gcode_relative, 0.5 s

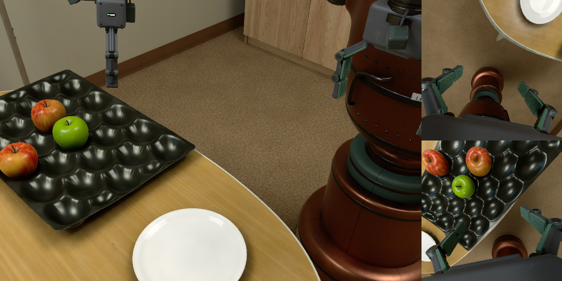R 662 -503 137, 17 1 -98, -54 -83 -10, 138. L 506 67 228, 0 0 -100, 0 -100 0, 138. Camera 1097 265 618, -55 -55 -63, -71 71 0

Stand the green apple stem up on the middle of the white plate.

T1 G91 G1 X82.1 Y25.3 Z-7.5 A-7.7 B-3.7 C-8.3 S138.0
